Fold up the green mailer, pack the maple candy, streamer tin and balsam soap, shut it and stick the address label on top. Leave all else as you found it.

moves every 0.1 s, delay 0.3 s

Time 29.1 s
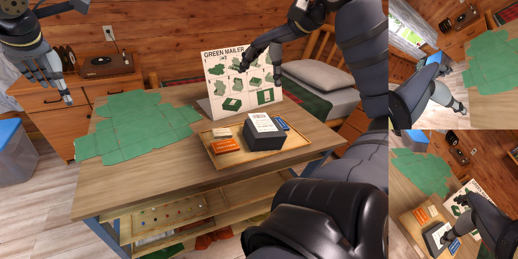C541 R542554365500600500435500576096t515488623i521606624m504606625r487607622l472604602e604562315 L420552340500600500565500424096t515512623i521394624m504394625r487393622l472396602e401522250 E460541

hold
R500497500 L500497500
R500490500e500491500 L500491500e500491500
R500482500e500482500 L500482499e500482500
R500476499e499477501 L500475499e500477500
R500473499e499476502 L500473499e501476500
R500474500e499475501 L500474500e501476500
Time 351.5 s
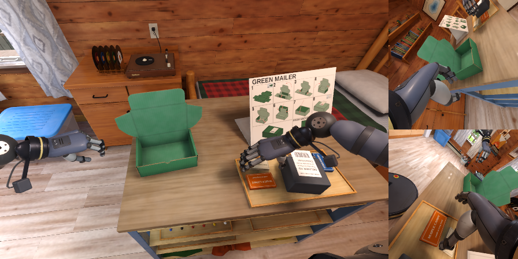C546 R557633327493600500401493492096t515481619i521613620m504614621r488614618l472611597e628570271 L414621333509594532416525452030t515476624i524431625m507431625r490460566l478461559e361570235 E488546

hold
hold
R500501500
hold
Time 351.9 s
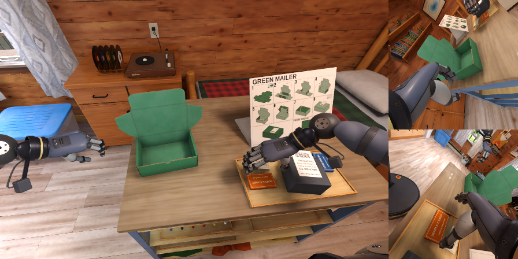C546 R558633327494600499401493492096t515481619i521613621m504613622r488614618l472611597e629568270 L414621333509594532416525452030t515476624i524431625m507431625r490460566l478461559e362570234 E488546

hold
hold
R504515500500500499500
R508530501500500497500
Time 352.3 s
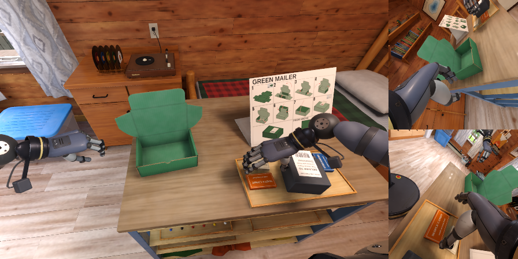C546 R558633327494600499401494492096t515481619i521613621m504613622r488614618l472611597e628569270 L414621333509594532416525452030t515476624i524431625m507431625r490460566l478461559e362570234 E488546

R510536501501500496500
R509534501501500497500
R506528500e496512502
R502521499500500499500e496510503
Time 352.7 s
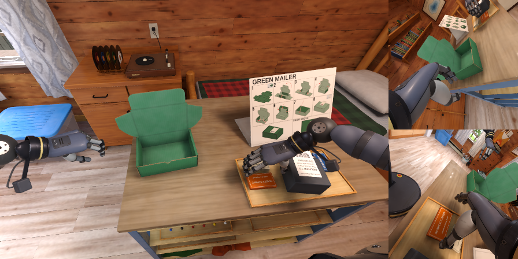C546 R560640327495600499400495492096t515481619i521613621m504613622r488614618l472611597e628572270 L414621333509594532416525452030t515476624i524431625m507431625r490460566l478461559e362570234 E488546

R500510500e498504502
hold
R500500500
hold
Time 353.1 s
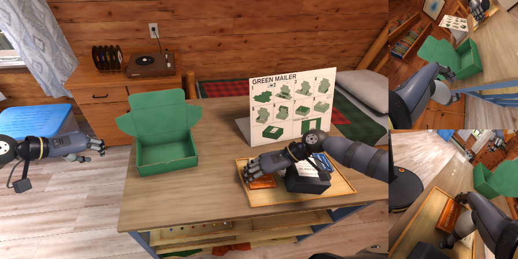C546 R562652327498600500400498492096t515481619i521613621m504613622r488614618l472611597e626577270 L414621333509594532416525452030t515476624i524431625m507431625r490460566l478461559e362570234 E488546

Rt500505502i500493503m500495502r500496502l500496503
Rt500505503i500493504m500495503r500495503
Rt500505503i500494503m500495503l500496503
Rt500504502i500501499m500495502r500496502l500494504
Rt500506502m500495501r500495501
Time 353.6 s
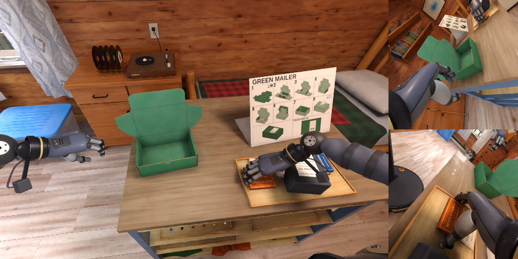C546 R562653327499600500400499492096t515481619i521613621m504613622r488614618l472611598e626577271 L414621333509594532416525452030t515476624i524431625m507431625r490460566l478461559e362570234 E488546

Rm500495501r500495501l500496503
Rt500503501m500495500r500494501l500497502
Ri500502499m500499500r500494500l500497501
Rt500503501i500499500m500499500r500499500l500501500
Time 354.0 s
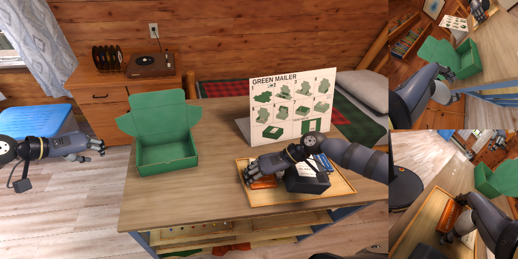C546 R562653327499600500400499492096t515488623i521608623m504606625r488607621l472603603e626577271 L414621333509594532416525452030t515476624i524431625m507431625r490460566l478461559e362570234 E488546

Rt500511503i500495502m500498501
Rt500517503i500492503m500496501r500500501
R500500500t500515503m500495501r500496501
Rt500515502i500493502m500490500l500499500
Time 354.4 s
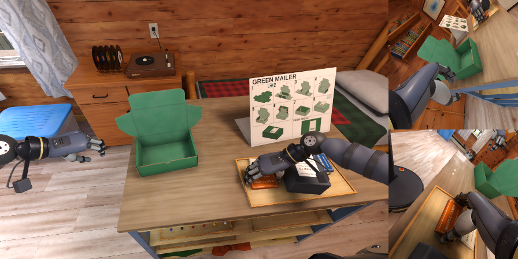C546 R562653327499600500400499492096t515489623i521610622m504603625r487602621l473598606e626577271 L414621333509594532416525452030t515476624i524431625m507431625r490460566l478461559e362570234 E488546

R500501500t499514503i500493503m500489500
R500502501500499500500t499515503r501495501
Rm500491501
R501503501m500492500
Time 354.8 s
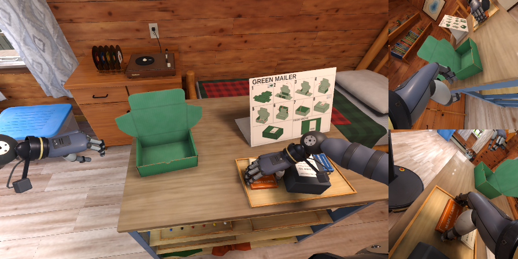C546 R562653327499600500400499492096t516493624i521605624m504604625r487604621l473599605e626577271 L414621333509594532416525452030t515476624i524431625m507431625r490460566l478461559e362570234 E488546

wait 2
Rt497517503i500495501m501492501
hold
R501501501
R501488500
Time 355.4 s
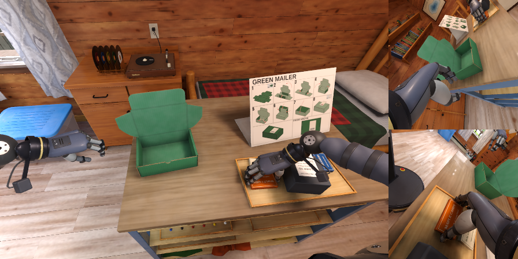C546 R562653327499600500400499491096t516491624i521604625m504603625r488603622l473596607e626578271 L414621333509594532416525452030t515476624i524431625m507431625r490460566l478461559e362570235 E488546

R500472500
R500457501
R497450501500499501500
R484456504
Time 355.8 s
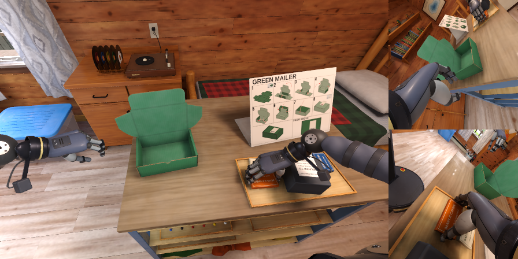C546 R562649327499600500400499491096t515492624i521604624m504603625r488603622l473596607e626577271 L414621333509594532416525452030t515476624i524431625m507431625r490460566l478461559e362570234 E488546

R470469509500499500500
R458484513500498500500
R451495516500498500500
R448500516500498500500
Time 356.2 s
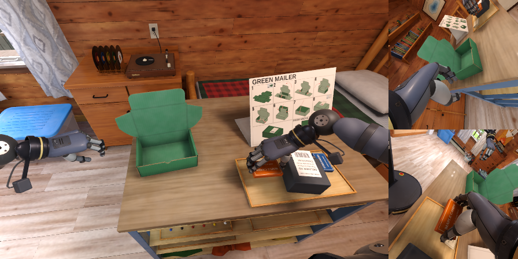C546 R558631329498600500401498490096t515492624i521604624m504603625r488603622l473596607e628569271 L414621333509594532416525452030t515476624i524431625m507431625r490460566l478461559e362570235 E488546

R448500516500498500500
R448499516500498500500
R448499516500498501500
R448500516
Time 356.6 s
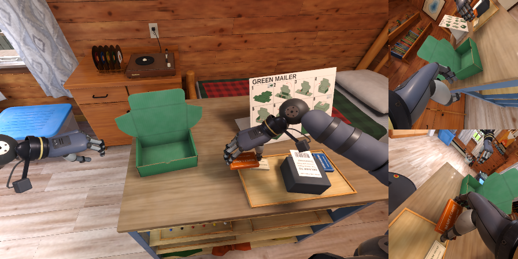C546 R540629334499600500401499487096t515492624i521604624m504603625r488603622l473596606e617585283 L414621333509594532416525452030t515476624i524431625m507431625r490460566l478461559e362570234 E488546

R448500516501498500500
R448499516501498500500e457506529
R448499516500498500500
R449499516500498500500t497515503m500491501
